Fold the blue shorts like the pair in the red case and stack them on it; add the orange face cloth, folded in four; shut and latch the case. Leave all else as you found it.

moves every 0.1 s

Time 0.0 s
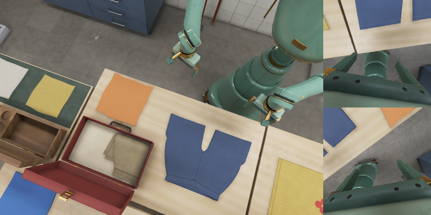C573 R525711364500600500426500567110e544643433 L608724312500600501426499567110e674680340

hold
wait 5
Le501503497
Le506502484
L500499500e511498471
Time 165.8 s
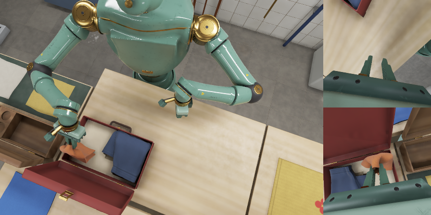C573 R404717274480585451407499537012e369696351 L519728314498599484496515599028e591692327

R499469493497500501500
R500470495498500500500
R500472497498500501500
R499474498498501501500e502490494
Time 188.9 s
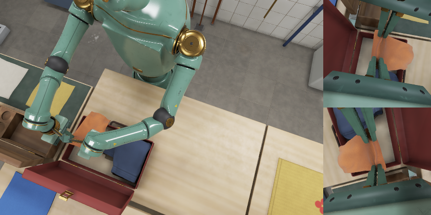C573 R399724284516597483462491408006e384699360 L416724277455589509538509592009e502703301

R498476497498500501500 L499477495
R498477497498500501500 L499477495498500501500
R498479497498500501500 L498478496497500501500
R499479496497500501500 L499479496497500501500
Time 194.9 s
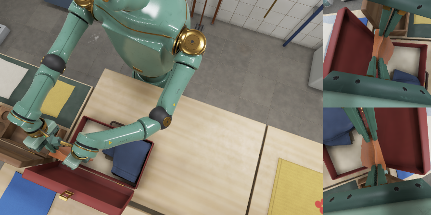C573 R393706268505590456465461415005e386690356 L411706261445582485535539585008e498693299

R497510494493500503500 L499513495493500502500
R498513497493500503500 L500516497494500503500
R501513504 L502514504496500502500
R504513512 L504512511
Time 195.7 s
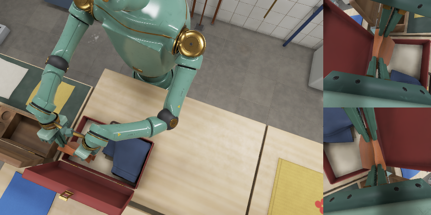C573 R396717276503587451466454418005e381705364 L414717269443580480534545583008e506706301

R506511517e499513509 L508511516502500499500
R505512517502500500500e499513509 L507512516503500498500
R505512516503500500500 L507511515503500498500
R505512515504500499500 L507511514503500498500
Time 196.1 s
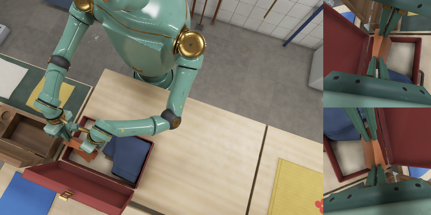C573 R399722283504588454466458416005e380710368 L417722275444581483535541584008e509710303

R505512514504500499500 L506510513503500498500
R504512513504500499500 L506510513503500498500
R503511512504500499500 L505510511504500498500
R502509510504500499500 L504510509504500499506
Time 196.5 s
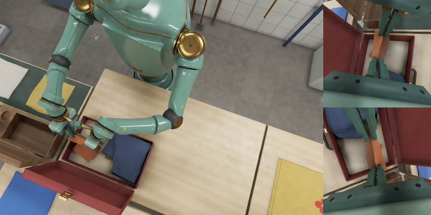C573 R401727288506591458465463414005e379713371 L419727280446583487536536586008e512713304

R502508509503500499500 L504510508503500499500e501508504
R503508508503501499500 L504509508502500498500
R502505506
R500501503501500500500 L502501501
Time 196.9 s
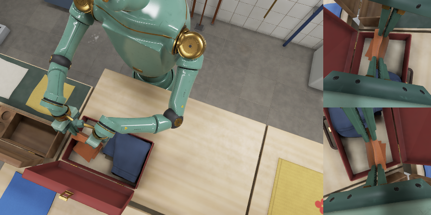C573 R402730290507592461464466413005e379714373 L420730283447584489536534587008e512716305

hold
hold
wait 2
R499503500 L501503499
R499507499500501501500 L500508498501501500500
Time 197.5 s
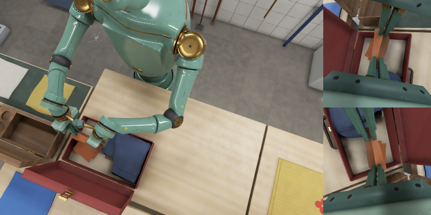C573 R402731290507592461464466413005e379715373 L420731283447584490537534587008e512716305

R499509499500502501500 L499510497
R499510499500502500500 L498510497500501500500
R499511499500502500500 L497510497499502500500
R498511498500502500500 L496511496499502500500
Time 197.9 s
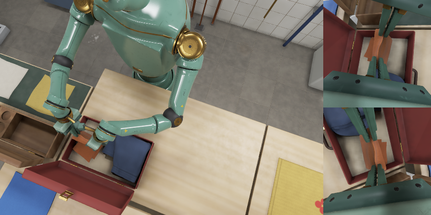C573 R401736289506592461462466414005e380717374 L418736281447584491539533586007e512718306

R497511496500503501500 L496511494499502500500
R497511494499503501500 L496511492499503500500
R496511493498503501500 L496511491499503501500
R495512492498503500500 L495510490499503501500
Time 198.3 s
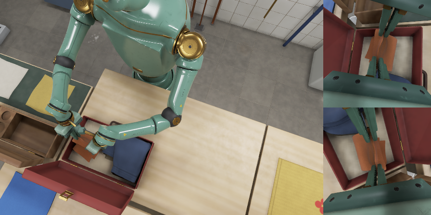C573 R399741286503591459459464416005e382718374 L416741277446584493542535584007e511718307

R495512493499503500500 L495511491498503501500
R494511495499503501500 L495510492498502501500
R495510495498503501500 L495510493498502501500
R496510494498502501500 L496510493
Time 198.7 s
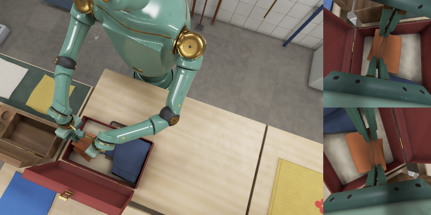C573 R397746283501590457456462419005e383720374 L414746274444583493545537581007e508718308

R497510494498501501500 L497510493498501501500
R497510494498501502500 L497510493497501501500
R497509494498502501500 L498510494498501501500
R498508495498502501500 L499510496498501501500
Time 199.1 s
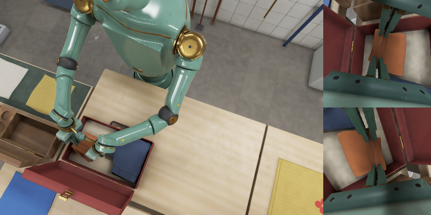C573 R396751280499589455455459421005e384721374 L413751271443582492545540580007e507719309

R498508496 L499508496
R497506497499501501500 L499506496499501500500
R498503498 L499502498499501500500
R499501500 L500500499
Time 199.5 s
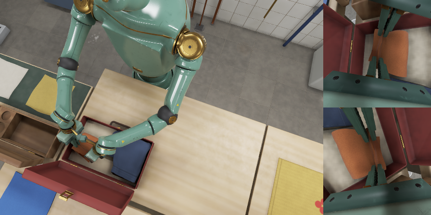C573 R395753279498589454455458421005e385721374 L412753270443581491546541579007e506719309

hold
hold
R500500501500500500535 L500499501500500500533
R500500502
R501499502 L501499502
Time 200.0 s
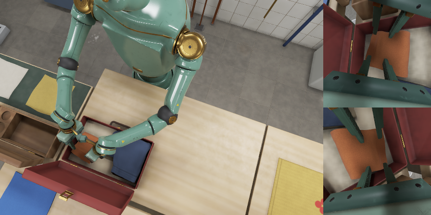C573 R395753279498589454455458421040e385721374 L412753270443581491546541579041e506719309

R502499502 L502500503
R502499502
hold
hold
hold
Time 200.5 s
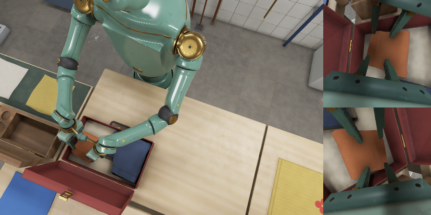C573 R395753280498589454454458421040e385722375 L412753270443581491546541579040e507720310

R500495501 L501494501500499500500
R501490501501499499500 L502490502501499499500
R502487501502498499500 L502486503502499499500
R503486501503498499500 L502484503502498499500
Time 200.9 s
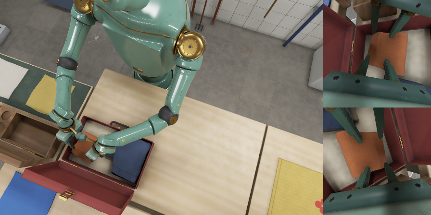C573 R396750280499589455455460420040e384720374 L413750271444582491545540580040e507719309

R503484503503498498500e502494494 L502484505503498498500
R503483504503498498500 L503485506504498498500
R503485504503498499500 L502486505503498499500
R502488504503498499500 L502489503502499499500
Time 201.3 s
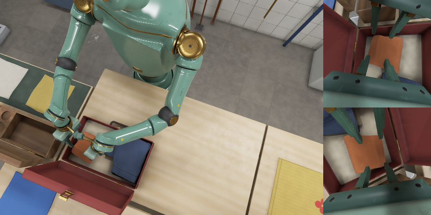C573 R397743281503591459457464417040e384717371 L414743273446584493543535583040e507716307

R501493502 L501494502502499499500
R500497501
hold
hold
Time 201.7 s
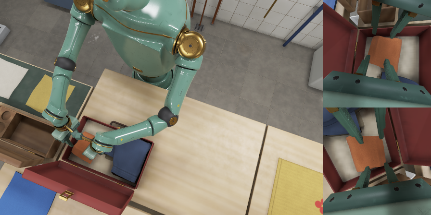C573 R397741282504592461457466416040e384716371 L414742273446584494543533584040e507715307

R501495500500500501530 L507492503501498498496
R501490499499499501500 L514484506502496497500
R501487499499499502500 L518480507502494496496
R499486499499499502500 L520479507502493495500
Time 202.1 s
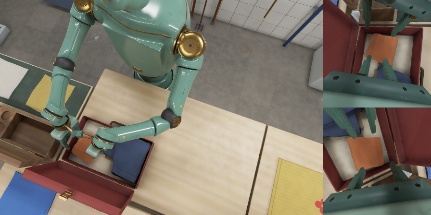C573 R397737281502592460459464416070e384715370 L420735275451587493538529588033e510714305

R500485499498498502500 L521479508503492494496
R500483499498498503500 L524479509504492494500
R500483498498498503500 L526482509504491495496e513492492
R501482497498498503500 L527486509504491495500
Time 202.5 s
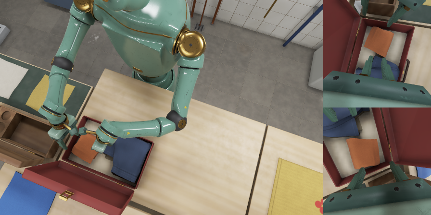C573 R397730281500590457463460416070e383712368 L430727279459591491528522593025e515710301

R500481497498499503500 L529489511504490496496
R500480497498499504500 L531490512504489497500
R501478497498500504500 L534490512505489498496
R502478497498501504500 L535491512505489498500
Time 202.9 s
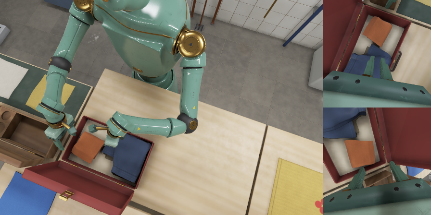C573 R397721279495589455466456417070e383708366 L444723284463592490513516598017e526707298

R501479496498501504500 L535492513505489497496
R500480496498502503500 L534493513505489497500
R500479496497502503500 L536493514505489497497
R502480495497501504500 L537492515505490498500e533487500
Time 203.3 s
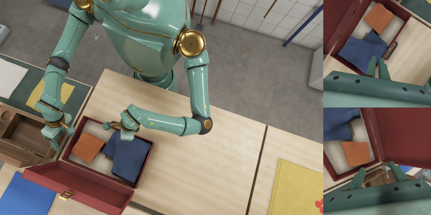C573 R397713277489587452467451420070e383704363 L459720289468594490497510600010e540701296

R502480495498501504500 L538493515505490498497e533488502
R501481495498502504500 L538497514505490498500
R501482496498502503500 L536499513504490498497
R501482496498501503500 L535499514504490497500
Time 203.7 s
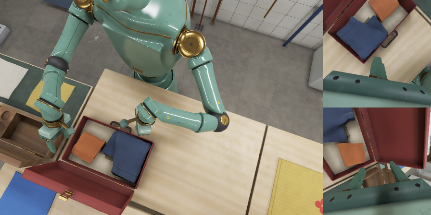C573 R398705275484585449467447422070e385699359 L475718295472595491482504598000e555696298

R501483496498501503500 L533499513504492498500
R500484495498501503500 L531499511504492498500
R500487496498501502500 L529500510504493498500
R500489497498501502500 L525500508503494499500
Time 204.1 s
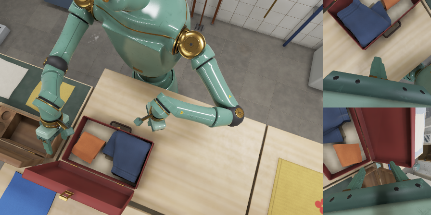C573 R398698273480583447468444424070e386694357 L488718299475596493471500596000e569691302

L515500505
R501498500 L505500502501499499500
hold
hold
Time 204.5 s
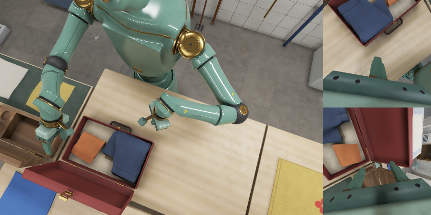C573 R398698272479582447469443424070e386694357 L490718300475597493470499595000e572689304

R500494496498500501497
R501489492496500502500
R500488490495500502497
R499488488494500502497
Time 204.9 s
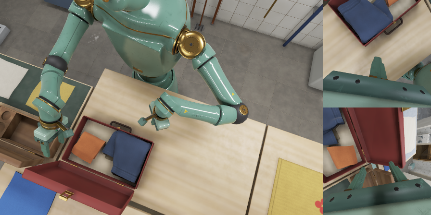C573 R398694268477578443470438427064e387692355 L490718300476597493470499595000e572689304

R498489486493499503500
R498490484493500503500
R497494481494500502500
R495498479494500502500
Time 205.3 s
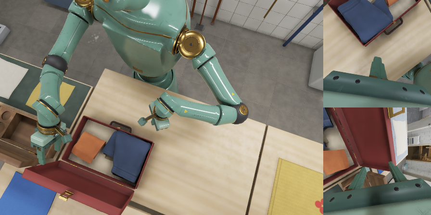C573 R397690261474572436473431433064e388689354 L490718300476597493470499595000e572689304

R493500477494500502500
R493500476494500502500
R493500477494500502500
R492501478495500502500
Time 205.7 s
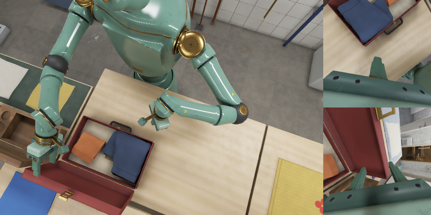C573 R393691250472566430475425439064e391685352 L490718300476597493470499595000e572689304

R492504481
R493507484
R495510487
R496513488
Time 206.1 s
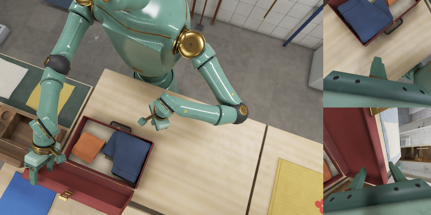C573 R391695243471565430475424440064e395682350 L490718300476597493470499595000e572689304

R496512490
R496511492
R498507495
hold
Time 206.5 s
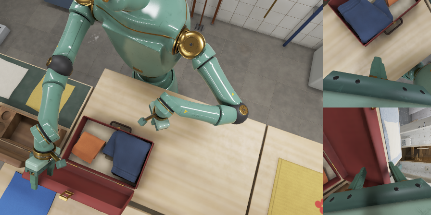C573 R389699240471565429475424440064e398681349 L490718300476597493470499595000e572689304

hold
hold
R502498505499500500497
R504497510
R505496514499500500497
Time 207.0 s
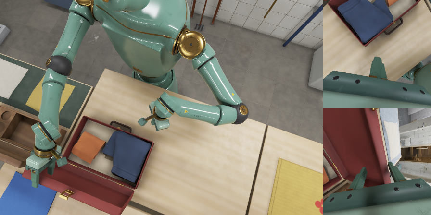C573 R390698242471564429475423441062e396683350 L490718300476597494470499595000e572689304

R505496515
R506498516500500500497
R506498518500500500500
R507500520500500500497
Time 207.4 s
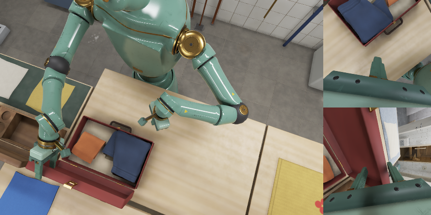C573 R393696249471563428476422442057e390689353 L490718300475597494470499595000e572689304

R508501522500500500500
R509502522500500500497
R509501522500500500500
R509501522500500500497
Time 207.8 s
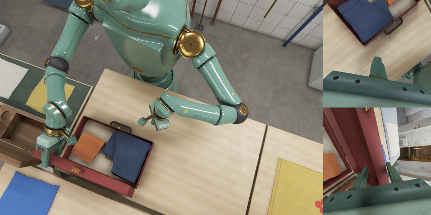C573 R396696258470561427477421443052e386696357 L490718300475597494470499595000e572689304

R509501522500500500500
R509502522499500500500
R509502521
R509504520500500500500
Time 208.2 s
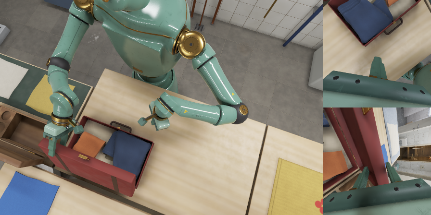C573 R400696268470560426477420445049e385702361 L490718300476597494470499595000e572689304

R509505520500500500500
R508506518
R508507517499500500500
R507507515
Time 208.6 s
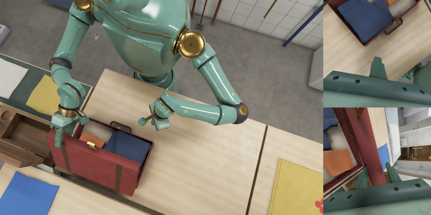C573 R404699276470559425477419445049e384708364 L490718300476597494470499595000e572689304

R506507513
R504506512500500501500
R504504512
R502502507
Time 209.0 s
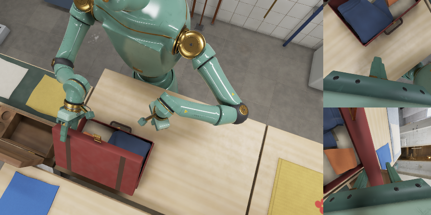C573 R406702281470558425478419446049e384712367 L490718300476597494470499595000e572689304

hold
hold
R502502505
R504504509499500500500
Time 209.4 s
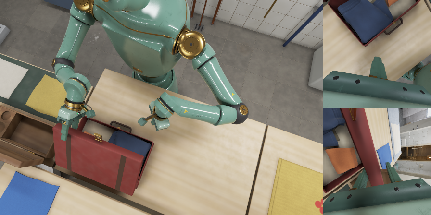C573 R407702282470558425478419446049e384713368 L490718300476597493470499595000e572689304

R504506510e497506507
R504507511e497506507
R505509513
R506510514499500501500
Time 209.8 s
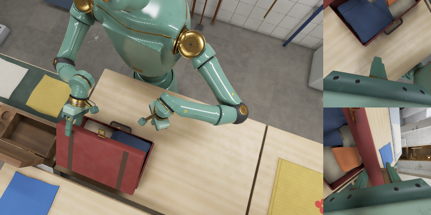C573 R408706287470558424478418447049e383716371 L490718300476597494470499595000e572689304

R506511516
R506512517499500500500
R506513516499500500500
R506514515
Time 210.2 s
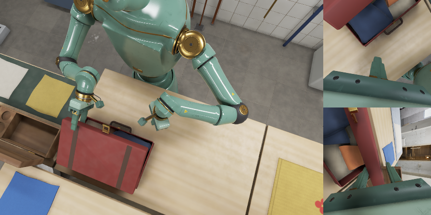C573 R411711294469556423479417448049e383722376 L490718300476597494470499595000e572689304

R506516515499500501500
R505517514498500501500
R505519512
R505519511499500500500
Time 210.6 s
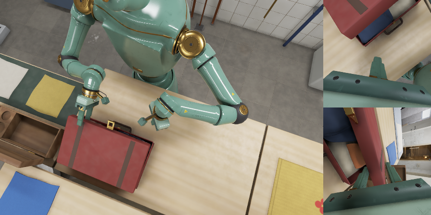C573 R414719300469554422480416450049e382726382 L490718300476597493470499595000e572689304

R504519509498500501500
R503518508
R502517507499500500500e495502510
R502516506499500500500e495501508
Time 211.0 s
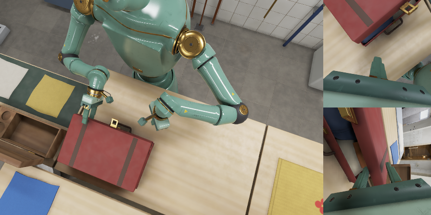C573 R415727303468552421480415452049e380729388 L490718300476597493470499595000e572689304

R502515504498500501500
R502515503
R501514502499500500500
R501512502499500500500
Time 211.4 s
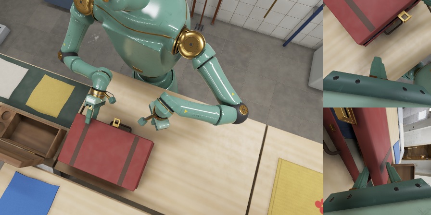C573 R416734305468550420481413454049e379730391 L490718300476597493470499595000e572689304

R501511501
R500509501499500500500
R500505501
hold
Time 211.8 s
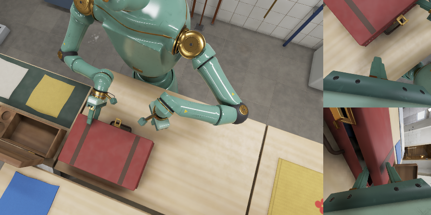C573 R416738305468549419481413455049e378730393 L490718300476597493470499595000e572689304

hold
R501501501
R501503503
R502503504
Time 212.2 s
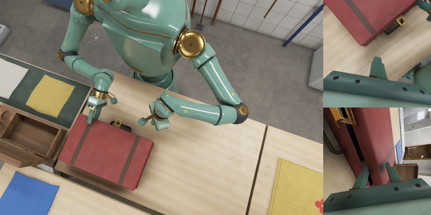C573 R416739306468549419481413455049e378730393 L490718300476597493470499595000e572689304

R501502504
R501502504
R501502504
R502501504
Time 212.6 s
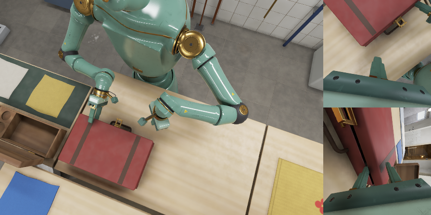C573 R417740307468549419481413455049e378731395 L490718300476597493470499595000e572689304

R502500505
R502500505
R501500505
R501499505
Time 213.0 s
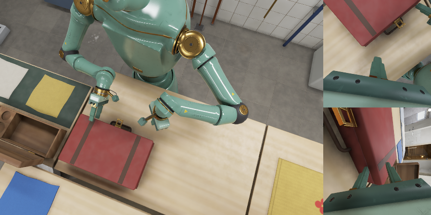C573 R417740309468549419481413455049e379732396 L490718300476597493470499595000e572689304

R502499505
R503497507
R503495509
R504492509e502502501
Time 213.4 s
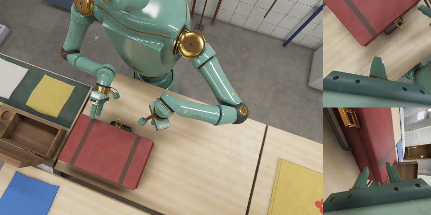C573 R418739313468549419481413455049e379733397 L490718300476597493470499595000e572689304

R504491509e503502500
R503494505e503502500
R501498502e502501500
Re501500500
hold
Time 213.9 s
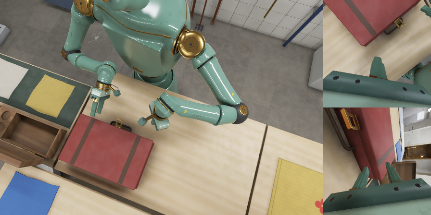C573 R419737314468549419481413455049e380734397 L490718300476597493470499595000e572689304

R501499500500500501526
R504494499
R508489497500500500500
R513486496501500499500
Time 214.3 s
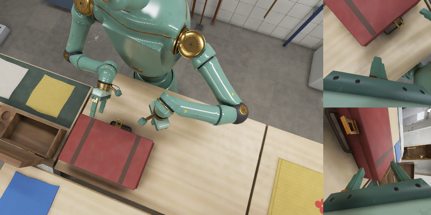C573 R422734313468549419482413455075e383734395 L490718300476597493470499595000e572689304

R516485495
R519487494
R521490493501500500500
R522494493e524502484
